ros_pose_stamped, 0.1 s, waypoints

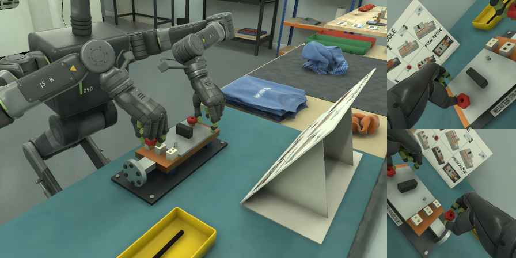R 520 -136 980, 0 0 -100, 92 39 0, 12, tips 16 28 124, 16 65 125, 6 45 63, -10 43 56, -22 42 51. L 516 82 934, 0 0 -100, -98 18 0, 28, tips 12 -19 124, 15 -80 125, 6 -44 75, -10 -40 66, -21 -39 59. Base. Camera 991 -547 1375, -55 67 -50, 76 65 2
right_pose: {position: {x: 0.5197, y: -0.1359, z: 0.9803}, orientation: {x: 0.552, y: 0.834, z: 0.000, w: 0.001}}
right_gripper: {position: 0.0118}
right_thumb: {thumb_x: 0.0160, thumb_y: 0.0283, thumb_z: 0.1238}
right_index: {index_x: 0.0163, index_y: 0.0654, index_z: 0.1249}
right_middle: {middle_x: 0.0064, middle_y: 0.0448, middle_z: 0.0630}
right_ring: {ring_x: -0.0102, ring_y: 0.0428, ring_z: 0.0561}
right_little: {little_x: -0.0219, little_y: 0.0418, little_z: 0.0509}
left_pose: {position: {x: 0.5158, y: 0.0815, z: 0.9343}, orientation: {x: -0.641, y: 0.768, z: 0.000, w: 0.001}}
left_gripper: {position: 0.0275}
left_thumb: {thumb_x: 0.0119, thumb_y: -0.0192, thumb_z: 0.1238}
left_index: {index_x: 0.0147, index_y: -0.0795, index_z: 0.1253}
left_middle: {middle_x: 0.0064, middle_y: -0.0439, middle_z: 0.0746}
left_ring: {ring_x: -0.0100, ring_y: -0.0403, ring_z: 0.0657}
left_little: {little_x: -0.0211, little_y: -0.0393, little_z: 0.0594}
base: {forward: 0.0000, left: 0.0000, turn_left: 0.000}

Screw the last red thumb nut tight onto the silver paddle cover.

right_pose: {position: {x: 0.5193, y: -0.1366, z: 0.9806}, orientation: {x: 0.552, y: 0.834, z: 0.001, w: 0.000}}
right_gripper: {position: 0.0000}
right_thumb: {thumb_x: 0.0172, thumb_y: 0.0456, thumb_z: 0.1188}
right_index: {index_x: 0.0174, index_y: 0.0501, index_z: 0.1203}
right_middle: {middle_x: 0.0065, middle_y: 0.0448, middle_z: 0.0629}
right_ring: {ring_x: -0.0106, ring_y: 0.0423, ring_z: 0.0558}
right_little: {little_x: -0.0212, little_y: 0.0408, little_z: 0.0516}
left_pose: {position: {x: 0.5203, y: 0.0699, z: 0.9340}, orientation: {x: -0.642, y: 0.767, z: 0.000, w: 0.002}}
left_gripper: {position: 0.0250}
left_thumb: {thumb_x: 0.0189, thumb_y: -0.0212, thumb_z: 0.1238}
left_index: {index_x: 0.0148, index_y: -0.0786, index_z: 0.1253}
left_middle: {middle_x: 0.0065, middle_y: -0.0439, middle_z: 0.0747}
left_ring: {ring_x: -0.0102, ring_y: -0.0393, ring_z: 0.0648}
left_little: {little_x: -0.0215, little_y: -0.0386, little_z: 0.0595}
base: {forward: -0.0001, left: 0.0000, turn_left: 0.000}
